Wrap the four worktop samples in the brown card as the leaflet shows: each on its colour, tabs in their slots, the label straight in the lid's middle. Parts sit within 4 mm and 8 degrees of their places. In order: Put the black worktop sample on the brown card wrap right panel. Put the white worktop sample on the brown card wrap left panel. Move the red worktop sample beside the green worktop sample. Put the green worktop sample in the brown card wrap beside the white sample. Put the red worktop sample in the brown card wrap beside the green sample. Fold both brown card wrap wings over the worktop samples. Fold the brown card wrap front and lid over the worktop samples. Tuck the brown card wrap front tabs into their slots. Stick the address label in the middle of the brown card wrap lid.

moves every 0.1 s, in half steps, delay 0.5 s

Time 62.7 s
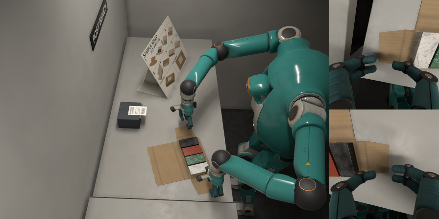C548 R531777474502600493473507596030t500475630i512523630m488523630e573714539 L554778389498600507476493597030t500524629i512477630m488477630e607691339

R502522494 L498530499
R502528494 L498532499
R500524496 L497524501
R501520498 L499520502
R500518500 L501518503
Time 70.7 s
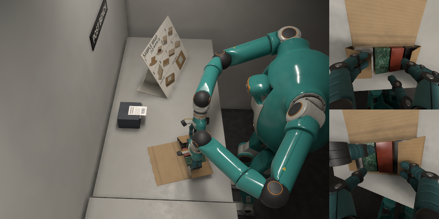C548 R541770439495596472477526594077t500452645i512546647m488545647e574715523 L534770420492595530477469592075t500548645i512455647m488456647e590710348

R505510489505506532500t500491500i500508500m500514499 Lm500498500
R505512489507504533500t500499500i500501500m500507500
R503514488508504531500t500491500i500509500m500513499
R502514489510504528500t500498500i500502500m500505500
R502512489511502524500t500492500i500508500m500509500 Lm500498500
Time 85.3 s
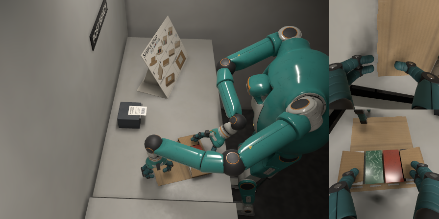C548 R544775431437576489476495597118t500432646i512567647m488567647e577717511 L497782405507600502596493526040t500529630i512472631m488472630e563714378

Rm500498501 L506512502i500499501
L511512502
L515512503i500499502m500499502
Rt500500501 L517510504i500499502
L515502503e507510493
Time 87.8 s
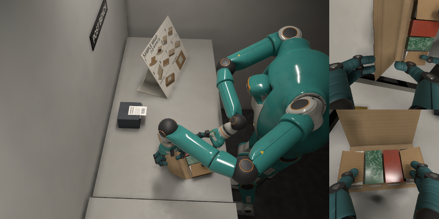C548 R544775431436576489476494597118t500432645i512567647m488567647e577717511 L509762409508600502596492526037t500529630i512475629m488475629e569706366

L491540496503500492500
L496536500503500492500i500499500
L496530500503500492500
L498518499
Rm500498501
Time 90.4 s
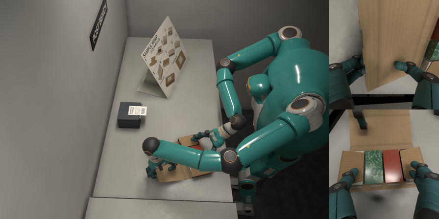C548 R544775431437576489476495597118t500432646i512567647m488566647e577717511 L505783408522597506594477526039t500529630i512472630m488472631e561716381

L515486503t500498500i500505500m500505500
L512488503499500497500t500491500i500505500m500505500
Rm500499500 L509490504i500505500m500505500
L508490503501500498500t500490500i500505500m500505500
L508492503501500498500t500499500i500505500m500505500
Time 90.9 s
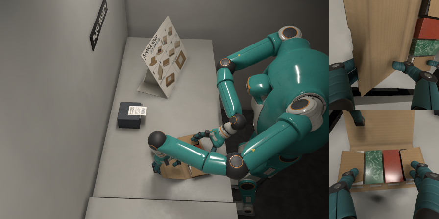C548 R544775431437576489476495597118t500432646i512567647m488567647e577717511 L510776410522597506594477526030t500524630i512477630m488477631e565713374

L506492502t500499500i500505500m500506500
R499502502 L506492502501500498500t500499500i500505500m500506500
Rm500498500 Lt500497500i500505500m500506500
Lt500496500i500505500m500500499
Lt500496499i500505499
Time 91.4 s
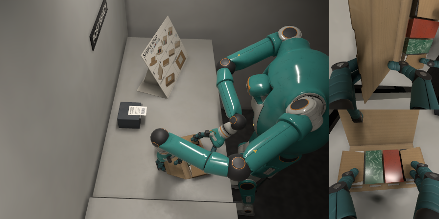C548 R544775431437576488476495597118t500432645i512567647m488567647e577717511 L513772410524597507593475526014t500514630i512483631m488483631e566712372

Lt500496499i500505499
Lt500496500i500500499
Lt500496500i500499500
Lt500501500i500501500
Lt500500498i500503499m500502499
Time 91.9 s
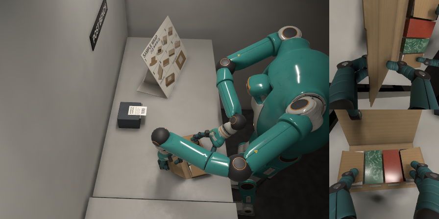C548 R544775432437577488476495597118t500431645i512567647m488567646e577717512 L514771411525597507593474526006t500512630i512489631m488488631e566711371

Rt500502501 Lt500499498i500505498m500503499
Rm500499501 Lt500496497i500505497m500504498
L508494503499500502500
L525480506498500506500i500505498
L538472511496500509500
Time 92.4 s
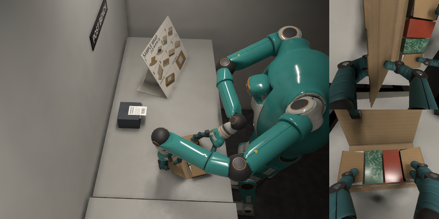C548 R544775432437577488476495597118t500431645i512567647m488567646e577717512 L514771411525597507593474526003t500508630i512490631m488487630e566711371

L545472512496500509500e527492462
L545476512498500511500m500501500e526494467
L543482511499500509500
L545488512497500508500m500501500
L549496513497502508500t500496498i500505498m500501500
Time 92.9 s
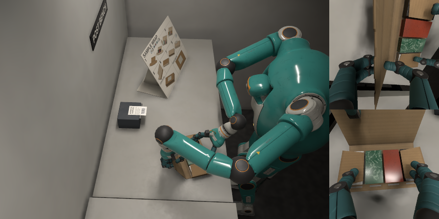C548 R544775431437577488476495597118t500432646i512567647m488567647e577717512 L518769412522597506594477526000t500508628i512492630m488490629e568710369

L547498511496502509500
L543500511496500509500
L538502511497500508500
L531502508499500509500
Rt500501500 L525504506498500506500
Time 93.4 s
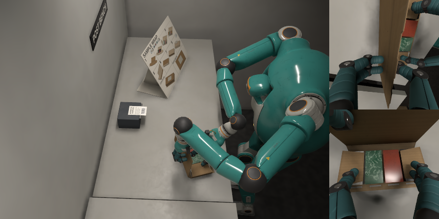C548 R544775432437577488476495597118t500432646i512567647m488567647e577717512 L529764415512599503595488527000t500508629i512491631m488491629e574708360

R500504500501500503500 L517502504500500504500
R500504500500500504500m500499500 L512502503499502502500
R500504500500500504500 L511502502
R499502502500500504500t500501500 L509502501t500496497i500504498
R499502502500500504500m500498500 L509502501499500497500t500499500i500501500m500501500
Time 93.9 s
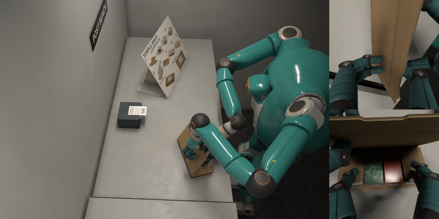C548 R544775431437577488476495597118t500432646i512567647m488567647e577717512 L539764418502600501596498527002t500510631i512490632m488491629e580706355

Re498492496 L509500504500500496500t500501499i500499500m500499500
R500502500500500504500 L509500504502500494500t500502499i500498500m500497500
L508500503503500492500t500500499i500500499m500499500
R500502500498500503500e498492496 L508500503503500492500t500501499i500500499m500498500
R500502500498500503500e498488496 L509500504503500492500t500508499i500494499m500493500
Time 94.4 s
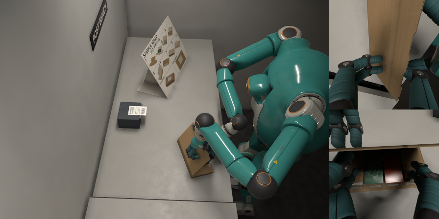C548 R544775431434574488476495597118t500432645i512567647m488567646e577717512 L542765418500600500596500527003t500510632i512489632m488491629e581707354

Rm500499501e499492497 L511498502502500489500t500512499i500492498m500491501
L509498501503500488500t500508498i500494498m500493501
L508500503504500486500t500507498i500492498m500493501
L508498503505500484500i500495500m500494501
R500504500500500500500t500499500 L508496503504500483500t500505500i500495501m500491501
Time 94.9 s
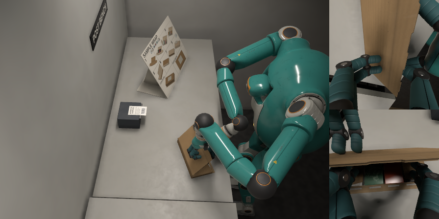C548 R544775431431572487476495597117t500432645i512567647m488567646e576715511 L544765419506600502596494527008t500513632i512486632m488488629e581707354

R502500501 L508496503504500483500t500505500i500496500m500491500
R507494504 L506498502506500480500t500505500i500496500m500490500
R513490506500498496500 L506496502507500478500t500505501i500495500m500494500
R519488507502498494500 L503494502507500478500t500504501i500494500m500498500
R523488508503498492500t500502500i500499500 L503494502505500482500t500505501i500493501m500499501
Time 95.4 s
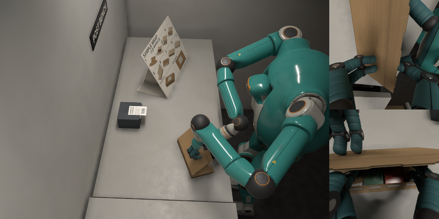C548 R544775431431571487476495597117t500433645i512567647m488567647e576714511 L547764420518598505594481527030t500524629i512476630m488477630e580708355

R528492511502498489500t500506502i500496501m500497501 L504496500502500489500
R533494512503498488500t500510502i500493501m500494501 L504496500t500504502i500495503m500497503
R539496513503500488500t500510502i500493502m500493501 L504496500t500502502i500498503m500498503
R542496515503500488500t500499499i500499499m500501499 L503496502t500503504i500498504m500496505
R549498517503500488500t500496499i500501499m500502499 L502496501i500500503m500497505
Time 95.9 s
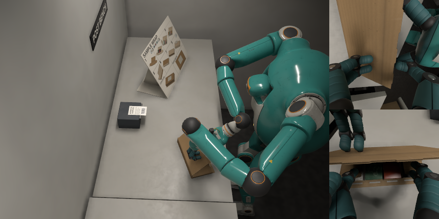C548 R548773433433573487475494597118t500432645i512567647m488566647e576713512 L549763420536593511589462525045t500531630i512469630m488468631e578710357

R541498514504500491500t500499500i500498500m500499500 L502498501m500497504
R522500507t500499500i500501500m500500499
R506500502501500498500t500499499i500501500
Lm500500501
Lm500501500
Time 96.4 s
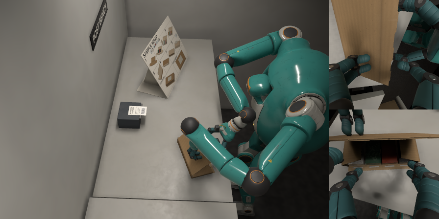C548 R558772437442581488473495596105t500439647i512561648m488562648e575712515 L550762421539591511588460525055t500536633i512464635m488464635e577710358

R497500515499500497500t500502500m500499500 L503500499t500500501i500499501m500500501
R492496545500498496500t500506501i500497500m500495501 L508496503t500501501m500501500
R488492566499498494500t500503500i500500499m500499500 L509496504500498500500t500502502i500499502m500500501
R484488568497500493500t500503500i500498500m500497500 L507498504
R483482560497500493500t500499500 L505500503t500501502i500499502m500499502
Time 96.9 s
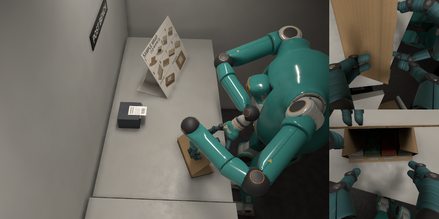C548 R562772438445583489473494596109t500436646i512562647m488562646e575712515 L550762421539591511588460525056t500537635i512464636m488462638e577710358

R484476551499500494500t500502500i500495500m500496500 L506502502t500501502i500499502m500500502
R483470544500500493500t500503500m500495500 L508504503t500501503i500498504m500498504
R482462536500500493500 L509506504i500498503
R480460527499500494500t500503500i500495500m500495500 L512508503t500503504i500497504m500497505
R479466518499500494500i500495500 L512510503m500498504
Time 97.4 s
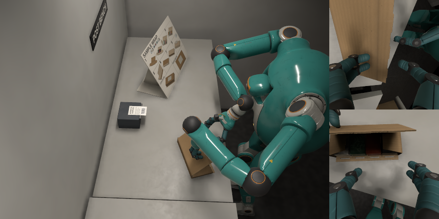C548 R560770452449585488472497596102t500440646i512561647m488559647e572711529 L552761421539592511588460526060t500539637i512463638m488461639e578709357

R474480507500500493500t500502500i500495500m500495500 L512510503t500503505i500497505m500496506
R463494498499500494500t500503500i500496500 L511508502t500502504
R453508491499500494500t500503500i500495500m500495500 L509504501t500504503i500496503m500495504
R447514487497500493500t500504500m500497500 L506502502500500504500m500496502
R450518485497500493500t500504500i500496500m500497500 L508502503499500509500t500505500i500496500m500494500
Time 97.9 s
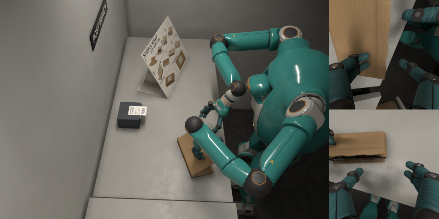C548 R555761462453587486472500596094t500443646i512555647m488553647e571704543 L554762422539592511588460526066t500541641i512459642m488458644e578710357

R469520489t500504500m500498500 L508502503496500514500m500495499
R484524492497500498500t500504500 L509504501494500517500t500505500i500495500m500493498
R492530495t500504500 L508504503495500518500m500494498
R496534495497500498500t500502500i500497500m500497500 L503500502495500518500t500505500i500495500m500493498
R499528494i500499500m500499500 L493492500495500516500m500494498
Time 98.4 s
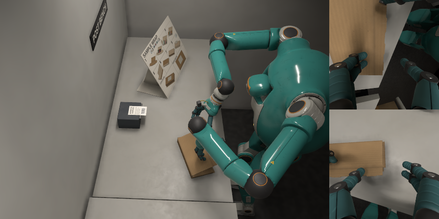C548 R544761460459590485472503596084t500447646i512548647m488548647e571703544 L557764423536592511589462526076t500546646i512454647m488452650e580710356

R500522496497500501500t500501500i500497500m500497500 L482490498497500512500t500505500i500495500m500498499
R501516498496500500500i500501500m500501500 L475494498498500506500m500501500
R502510497 L464498496t500505500i500495500m500499500
R500506496498500499500 L453504496m500499500
R500506496496500500500t500500499 L448510495501500498500t500504500i500495500m500497500
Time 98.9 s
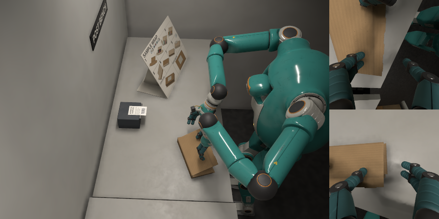C548 R540768458461591483472506596076t500452646i512546647m488546647e572707542 L558764423521598506594478527089t500553646i512449647m488444647e582708354

R502506497 L451514495500500496500t500503500i500497500
R502506497497500498500 L456516498500500496500t500504500i500496500m500497500
R503506495497500498500 L463520502503500495500
R500504496 L473526502503500495500t500504500i500496500m500496500
R500504496497500501500 L484528502502500494500m500497500
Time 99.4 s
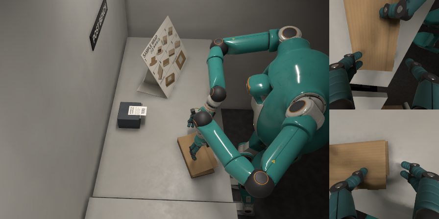C548 R540771457462590480472509596076t500453646i512546647m488546647e572710542 L548763422517598505594482528099t500559646i512443647m488442647e579708356

R500504496496500500500 L493528503503500492500t500503500i500496500m500496500
R502504497t500499501 L498526503503500488500
R502504497498500499500 L501522503502500489500t500502500m500498500
R503504495 L503514502502500494500
R503504495 L507508500
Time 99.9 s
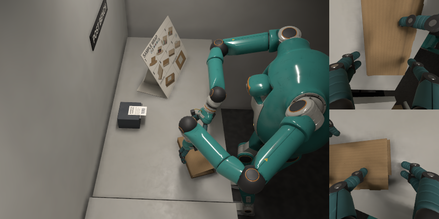C548 R541773456463590477472512595075t500453645i512546647m488546647e573712542 L539769422523597507593476527109t500564646i512438647m488438647e575712361

L511504502
R500502496 L512502503500500504500
R500502496 L512502503498500506500
R500504496 L511504502498500506500
R503504495 L508506503497500508500
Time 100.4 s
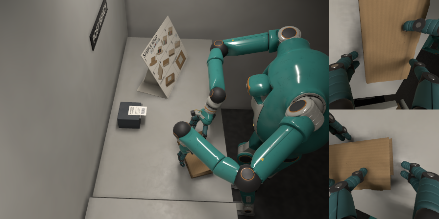C548 R541774454463590475472515595076t500453646i512546647m488546647e573713543 L539774423531595509591468526115t500567646i512434647m488434647e573716364

R503504495 L506506502496500509500
R502504497 L506508502497500512500
R500504496 L504510500495500516500
R502502494 L504510500495498516500
R502502494t500501500 L504508500495500516500
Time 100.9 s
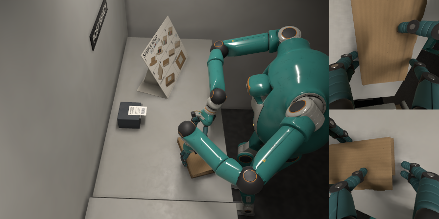C548 R542774453463590475472515595076t500453646i512546647m488546647e573714542 L542775423527596508592472527116t500567646i512434647m488434647e575716362

R502502494 L503508499496500517500
R503502492 L502508501496500517500
R504502491 L503508499495500516500
R502500489 L503510499495500516500
R502500489 L500512500495500516500
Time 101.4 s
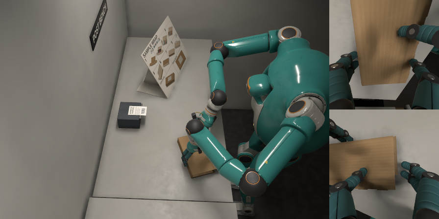C548 R542775452464590475472515595076t500452646i512546647m488546647e573714540 L543778424514599504595486528116t500567646i512434647m488434647e577716360

R502500489 L498510499496500514500t500491500i500507500m500507500
Rm500497500 Lt500492501i500511500m500512500
Rm500495500 L495504497t500498501i500511500
L493502496t500495502i500500501m500501501
R501500498m500494501 L495500497t500490502i500500501m500500501
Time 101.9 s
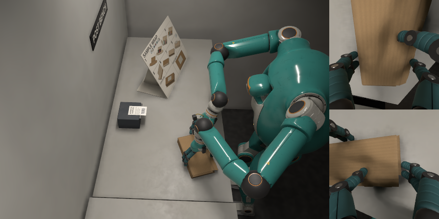C548 R543776450463590476472514595077t500453646i512546647m488548646e573715538 L543779424499600500596501528116t500568645i512434647m488434647e579715358

Rm500493501 L495500497
Lt500491502i500502501
Rm500494500 L494502498t500494502i500503501m500503501
L497502498t500497501i500502501m500502501
Rm500495500 L501502498t500499500i500500499m500501500
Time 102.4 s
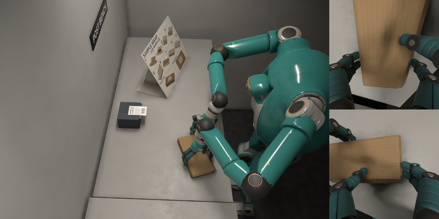C548 R543776449463590476472514595077t500453646i512546647m488549646e573715537 L542780424495600499596505528112t500569645i512439647m488439647e579716358

L504502500t500499500m500500499
R499504497 L503502499499500502500t500499500
R501506498 Li500501500m500501500
R501508498 L501504498
R500510500
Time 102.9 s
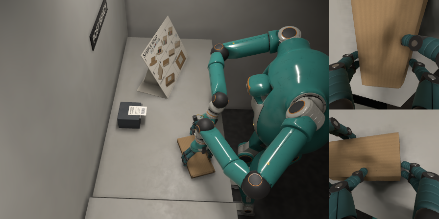C548 R543776449463590476472514595076t500453646i512546647m488546647e573715537 L541780424495600498596505528111t500566645i512438648m488438647e579716358

R500510500 L500504500500500504500i500502501m500502501
R500508500m500495500
Lt500498501
Lt500497501i500503501m500503501
Rt500499500
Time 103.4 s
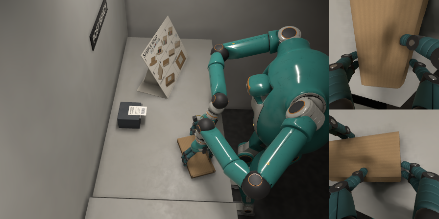C548 R543777449463590476472514595076t500453646i512546647m488546647e573715537 L542780424495600498596506528113t500566645i512437646m488436646e579716358

Lt500496501i500503501
Lm500503501
Rm500496500 L498502499i500501500m500502500
L495502497t500494502i500503501m500503501
L491502496t500492502i500504501m500505501
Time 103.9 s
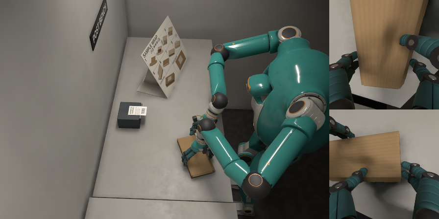C548 R543777449463590475472515595076t500453646i512546647m488546647e573716537 L542780424493600498596507528113t500567645i512437647m488437647e580716358

L489502495m500504501
Rt500501500 L491502496m500502500
L492500497t500493502i500501500
hold
Lt500495501i500499499m500499500
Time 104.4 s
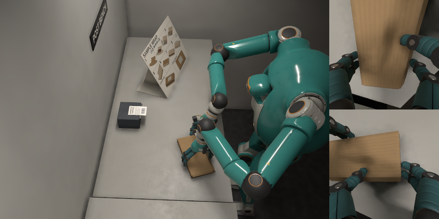C548 R543777449463590475472516595076t500453645i512546647m488546647e573716537 L541780423493600498596507528112t500567645i512438647m488438647e580716358

Rm500497500 Lt500496501i500498500m500498500
R501508498 Lt500492501i500501500m500501500
R501512498
L494500498i500502500
R500514500 L492500497
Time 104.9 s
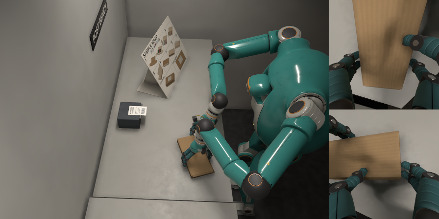C548 R543777449463590475472515595076t500453645i512546647m488546646e573716537 L541780423493600498596507528109t500567645i512440647m488440647e579716358

R500512500503500499500
Rt500500501
hold
R501510498
R501508498
R501506498
Lt500493502
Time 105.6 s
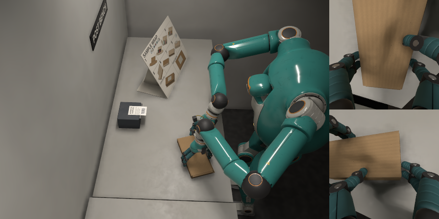C548 R543777449463589474472516595076t500453645i512546647m488546646e574716538 L541781423493600498596507528108t500566645i512441648m488441647e579716358

R501508498 L495498497t500496501i500497500m500497500
Rm500496501 Lt500499501i500494500m500494500
L497500498t500501500i500493499m500493499
R500506500
R500500504 Lt500499501
R497494508m500496500 Lt500497501m500499500
R495486511
R495486511 Lt500495501
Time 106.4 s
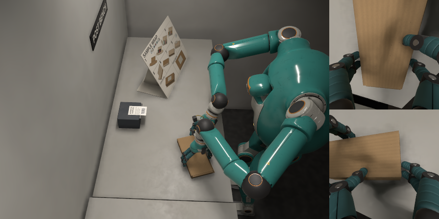C548 R543777449463589474472516595076t500453646i512546647m488546646e573716538 L540780423493600498596507528111t500567645i512439648m488438647e579716358

R497494508m500502500
Lt500495502
R500500500m500503499
Lt500495502
hold
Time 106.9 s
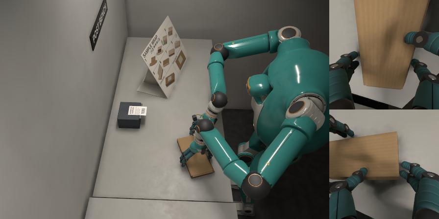C548 R543776450463590475472515595075t500453646i512546647m488543647e573715539 L540780423493600498596507528119t500570645i512434647m488434647e579716358

Rm500501500 Lt500495501
R499504497
R500508488 L500502500t500494501
R502512482
R501514487 L500502500
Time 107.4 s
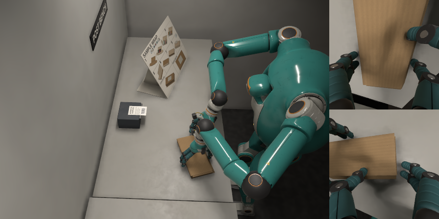C548 R543775451463590475472515595076t500453646i512546647m488545646e573714539 L540780423493600498596507528118t500568645i512434647m488434647e579716358

R499512497
R500508500
Rt500500499
Rm500498500
Lt500499501i500506500m500506500
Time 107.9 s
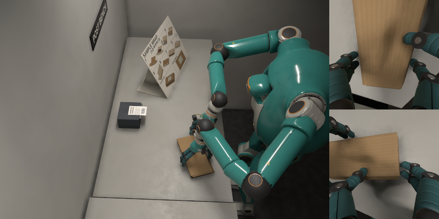C548 R543776449463590475472515595076t500453646i512546647m488546646e573715537 L540780423493600498596507528116t500567645i512434647m488434647e579716358

Ri500499500 Lt500500501i500512500m500512500
L498500499t500501500i500512500m500512500
Rm500497500 L498500499t500499500i500505500m500506500
Lt500492502i500500501m500500501
Rt500501501m500497501 Lt500488502i500501501m500500501
